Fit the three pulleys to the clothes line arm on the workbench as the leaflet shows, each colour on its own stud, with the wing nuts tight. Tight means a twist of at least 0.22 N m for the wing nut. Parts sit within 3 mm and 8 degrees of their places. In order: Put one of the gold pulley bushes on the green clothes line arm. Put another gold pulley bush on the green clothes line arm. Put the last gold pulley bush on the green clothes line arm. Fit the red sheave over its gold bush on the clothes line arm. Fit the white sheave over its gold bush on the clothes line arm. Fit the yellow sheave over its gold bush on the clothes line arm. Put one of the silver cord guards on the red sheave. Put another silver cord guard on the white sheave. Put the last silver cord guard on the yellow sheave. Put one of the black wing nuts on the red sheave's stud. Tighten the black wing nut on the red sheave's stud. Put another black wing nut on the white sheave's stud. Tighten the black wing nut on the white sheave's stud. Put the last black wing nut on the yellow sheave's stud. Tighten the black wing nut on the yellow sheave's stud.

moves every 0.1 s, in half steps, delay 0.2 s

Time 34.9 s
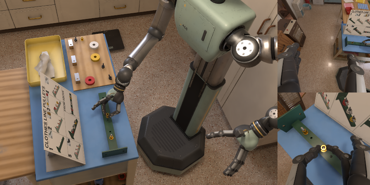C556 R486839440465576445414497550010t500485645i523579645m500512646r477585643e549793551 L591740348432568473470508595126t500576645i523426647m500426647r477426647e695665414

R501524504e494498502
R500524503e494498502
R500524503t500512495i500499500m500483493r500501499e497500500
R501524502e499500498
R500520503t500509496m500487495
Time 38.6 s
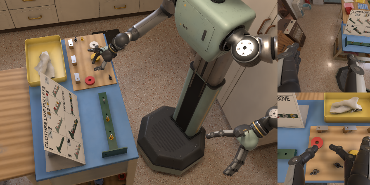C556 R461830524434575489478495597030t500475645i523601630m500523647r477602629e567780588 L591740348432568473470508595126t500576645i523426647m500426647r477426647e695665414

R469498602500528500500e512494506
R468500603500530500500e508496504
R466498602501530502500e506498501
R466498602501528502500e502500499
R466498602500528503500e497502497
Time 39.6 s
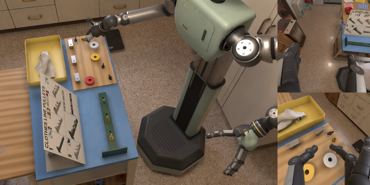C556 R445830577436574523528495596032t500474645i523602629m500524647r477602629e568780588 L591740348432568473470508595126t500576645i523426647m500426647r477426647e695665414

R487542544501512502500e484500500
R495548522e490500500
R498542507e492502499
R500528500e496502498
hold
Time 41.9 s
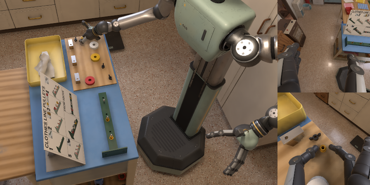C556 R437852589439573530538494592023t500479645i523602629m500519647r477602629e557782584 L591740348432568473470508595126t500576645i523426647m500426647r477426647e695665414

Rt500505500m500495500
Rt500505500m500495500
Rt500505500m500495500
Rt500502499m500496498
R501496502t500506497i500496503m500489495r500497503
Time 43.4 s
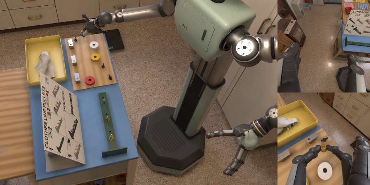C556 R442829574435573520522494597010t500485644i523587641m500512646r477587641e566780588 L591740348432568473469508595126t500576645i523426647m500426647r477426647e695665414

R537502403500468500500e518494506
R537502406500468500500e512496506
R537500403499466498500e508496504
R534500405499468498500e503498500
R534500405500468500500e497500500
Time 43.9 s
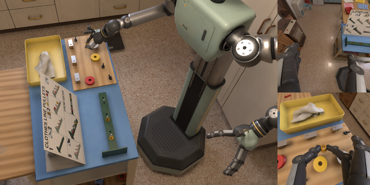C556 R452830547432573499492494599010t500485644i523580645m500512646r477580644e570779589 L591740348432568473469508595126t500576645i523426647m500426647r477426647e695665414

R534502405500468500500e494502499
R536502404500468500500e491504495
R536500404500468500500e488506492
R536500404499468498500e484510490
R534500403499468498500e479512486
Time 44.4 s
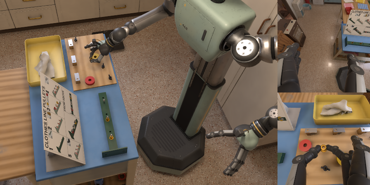C556 R460830523435573481466494594010t500485644i523580645m500512646r477580644e569780588 L591740348432568473469508595126t500576645i523426647m500426647r477426647e695665414

R534502405500468500500e476512483
R534500405500468500500e475514479
R534500405499468498500e474516475
R534500405499468498500e470518470
R536500404499468498500e468518467
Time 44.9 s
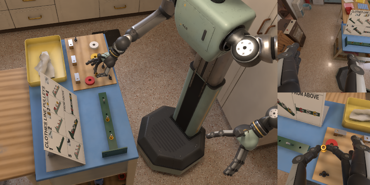C556 R469830496443574463440494580010t500485644i523580645m500512646r477580644e562783583 L591740348432568473469508595126t500576645i523426647m500426647r477426647e695665414

R534502405500468500500e467518462
R530506419500472500500e471516461
R524510434499476498500e476514468
R514522460499486498500
R507528484
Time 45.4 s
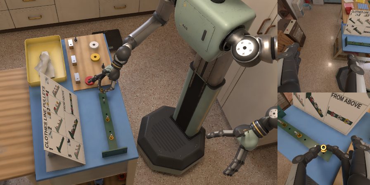C556 R478831469457574448419494558010t500485644i523580645m500512646r477580644e554788573 L591740348432568473470508595126t500576645i523426647m500426647r477426647e695665414

R504520499
hold
hold
hold
hold
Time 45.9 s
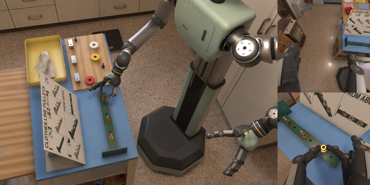C556 R479835466458574447418495557010t500485644i523580645m500512646r477580644e554789571 L591740348432568473469508595126t500576645i523426647m500426647r477426647e695665414

hold
R498498504
R499498506
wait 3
R501502502497500500500
R503508503494500499500
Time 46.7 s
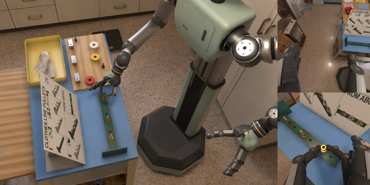C556 R479835467458574447418495557010t500485644i523580645m500512646r477580644e554788572 L591740348432568473470508595126t500576645i523426647m500426647r477426647e695665414

R503512503
R500514503
R500516503
R501516502
R501520502
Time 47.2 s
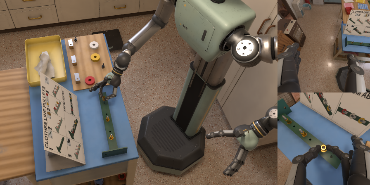C556 R479839467459572445418496557010t500485644i523580645m500512646r477580644e555788572 L591740348432568473470508595126t500576645i523426647m500426647r477426647e695665414

R500524503
R500526503
R500526503
R500524503
R500522503t500509497i500499500m500488496
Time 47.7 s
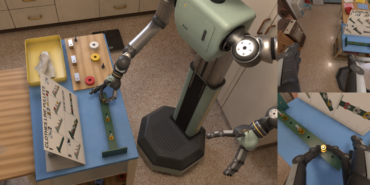C556 R480845467459573445418496557010t500485644i523580645m500512646r477580644e555789571 L591740348432568473469508595126t500576645i523426647m500426647r477426647e695665414

R500514503t500503499m500496499
Rt500499500i500501500m500501500
R500502503i500501500
Rt500499500
Rt500499500m500501500
Rt500497500m500503500
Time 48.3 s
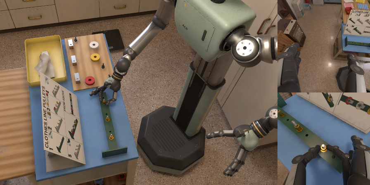C556 R480849467459572445418496557014t500483645i523580645m500514646r477580644e556789570 L591740348432568473469508595126t500576645i523426647m500426647r477426647e695665414

Rt500492500i500507496m500508500r500507496
Rt500490500i500512493m500508500r500513492
Rt500489500i500517489r500517489
R501500502t500490500i500515489r500513491
R501488502t500492501i500511492r500511492
R501470502i500507494r500507494e492496509
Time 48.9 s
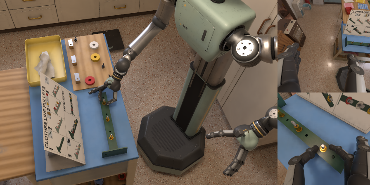C556 R480849467459573445418496557032t500473644i523597634m500522646r477596634e555789570 L591740348432568473470508595126t500576645i523426647m500426647r477426647e695665414

R499442506t500501501
R499418508t500501500i500502498m500504500
R492424525502508499500r500504497
R482446545502520499500t500501500r500504496
R475470561502530499500t500497500m500505500
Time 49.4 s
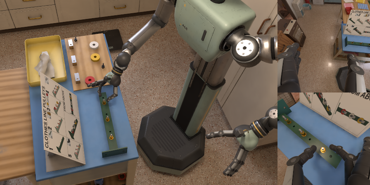C556 R479834469457573446419496559036t500471645i523602630m500525646r477599632e555788573 L591740348432568473470508595126t500576645i523426647m500426647r477426647e695665414

R468486572502534499500t500499500m500502500e520492522
R464496580502538499500t500496500m500504500e519490523
R463498581502538499500t500499500m500501500e518490519
R466500582503538497500t500496500m500504500e516492513
R464500580504538499500t500499500m500501500e509494511
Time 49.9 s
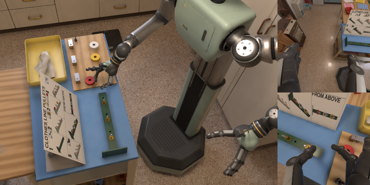C556 R469830491443575466444496583043t500469645i523602629m500529646r477603629e560786579 L591740348432568473469508595126t500576645i523426647m500426647r477426647e695665414

R468502572503534500500t500496500m500504500e502496509
R472508561502534499500t500493500m500506500e494498505
R480526545502524499500t500490500m500510500
R487548528t500488500m500511500
R493552516501502502500
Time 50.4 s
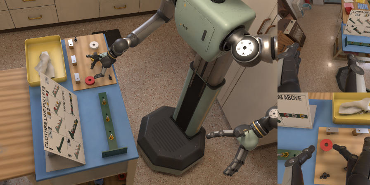C556 R462834507437576483468495595058t500462645i523602629m500537646r477603629e562785580 L591740348432568473470508595126t500576645i523426647m500426647r477426647e695665414

R498542507
R501526502
hold
hold
R489510496
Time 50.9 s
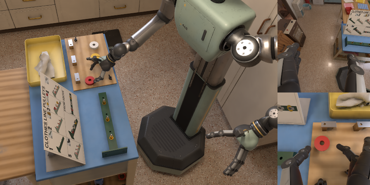C556 R462842508437576484469494595071t500455645i523602629m500543646r477603629e562785579 L591740348432568473470508595126t500576645i523426647m500426647r477426647e695665414

R478520492
R474528490e478510482
R478534492e479508484
R487534497e487506487
R497528500t500502500m500498500
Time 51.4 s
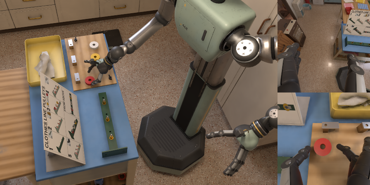C556 R456849506437576484469494595071t500455645i523602629m500543646r477603629e558787575 L591740348432568473469508595126t500576645i523426647m500426647r477426647e695665414

R501516502t500505500m500495500
R503506503
Rt500505500m500495500
Rt500501500m500495500
Rt500499500m500495500
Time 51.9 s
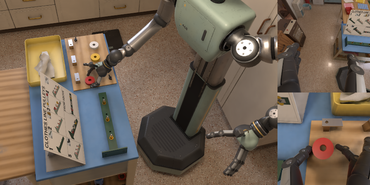C556 R457852505437576484469494595064t500457645i523602629m500539646r477603629e558788574 L591740348432568473469508595126t500576645i523426647m500426647r477426647e695665414

Rt500499500m500495500
Rm500495500
R500496503m500495500
R501482502m500495500
R501460502m500495500
R503432500m500495500
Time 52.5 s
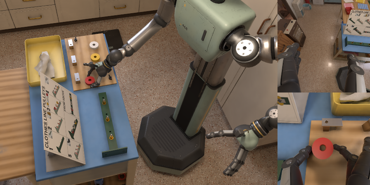C556 R457852506437576484469494595058t500456645i523602629m500532647r477603629e558788574 L591740348432568473469508595126t500576645i523426647m500426647r477426647e695665414

R503414495500498500500m500495500e496492514
R511416473500492500500m500495500e489496509
R523434446500482500500m500495500e486502496
R531462421500474500500m500495500e486508483
R535488410500472500500m500495500e484510474
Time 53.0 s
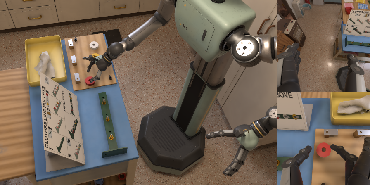C556 R459831499438576480462494592050t500456645i523602629m500524647r477603629e557787576 L591740348432568473470508595126t500576645i523426647m500426647r477426647e695665414

R539500405500470500500m500495500e485512469
R539500405499468498500m500495500e485512463
R539500405499468498500m500495500
R539500405500470500500m500495500
R540500403500470500500m500495500
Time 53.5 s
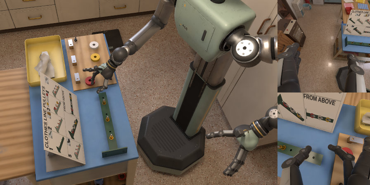C556 R468830475446576465440494580044t500456645i523602629m500518647r477603629e552790567 L591740348432568473469508595126t500576645i523426647m500426647r477426647e695665414

R539500405499468498500m500495500e486512447
R540500403499468498500m500495500
R540500406500468500500m500495500
R538500407500468500500m500495500
R539500405499468498500m500495500
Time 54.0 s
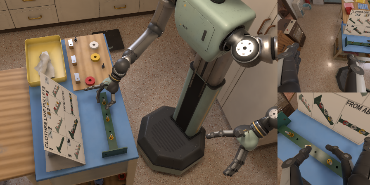C556 R479830445459576450418494557037t500456645i523602629m500510647r477603629e547793553 L591740348432568473469508595126t500576645i523426647m500426647r477426647e695665414

R537498406499470498500m500497500
R537500406500470500500t500506500i500499501m500494497r500498502e479496430
R534506418500472500500t500501500i500501500m500499500r500500501e478494438
R527512435499478498500t500504500m500498500e484492449
R517522463499488498500t500505500
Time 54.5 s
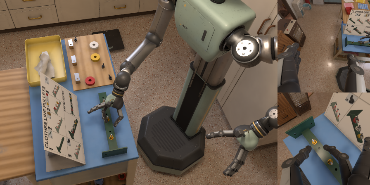C556 R489831421474576441406494534029t500458645i523602630m500505646r477602629e543793534 L591740348432568473469508595126t500576645i523426647m500426647r477426647e695665414

R506530488
R501520502t500505500
Rt500505500
Rt500505500
Rt500505500
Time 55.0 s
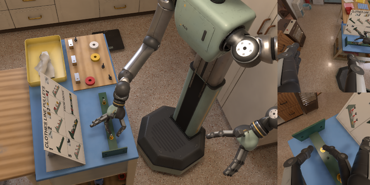C556 R491836413479576439404495526023t500463645i523601631m500504646r477603629e541792530 L591740348432568473470508595126t500576645i523426647m500426647r477426647e695665414

Rt500505500
Rt500505500
Rt500505500
Rt500505500
Rt500506500
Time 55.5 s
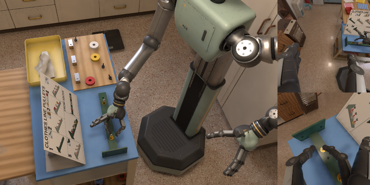C556 R491836413479576439404495526017t500470645i523601631m500504646r477603629e541792530 L591740348432568473470508595126t500576645i523426647m500426647r477426647e695665414

Rt500506500
Rt500506500
Rt500506500
Rt500506500
Rt500506500
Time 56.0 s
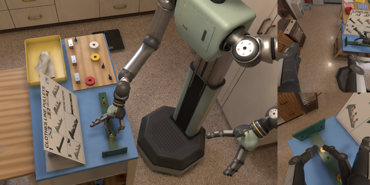C556 R491836414479576439404495526009t500477645i523601631m500504646r477603629e541792530 L591740348432568473470508595126t500576645i523426647m500426647r477426647e695665414

Rt500506500
Rt500506500
R500486503t500506500
R501470504i500502498m500506501
R494466528500506500500t500501500m500508501
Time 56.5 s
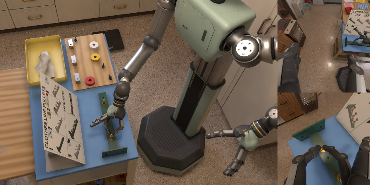C556 R491836414479576439404495526002t500485645i523601631m500504646r477603629e542792530 L591740348432568473470508595126t500576645i523426647m500426647r477426647e695665414

R482476561500518500500t500503500m500504500
R472488587500526500500t500499500m500505500
R470494596498528501500t500501500m500501500e513504574
R471498601498528501500t500497500m500504500e510500576
R470498599500528500500t500499500m500500499e512498572
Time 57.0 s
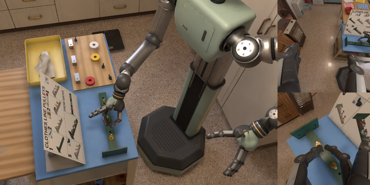C556 R487830427471576443408495540005t500488645i523601631m500510647r477603629e546793542 L591740348432568473470508595126t500576645i523426647m500426647r477426647e695665414

R470498596500530500500t500496500m500503500e513494567
R468498598500530500500t500499500m500501500e513490567
R470498596500530500500t500496500m500504501
R468498600501530502500t500500499m500501500
R470498599500530503500t500497500m500504500
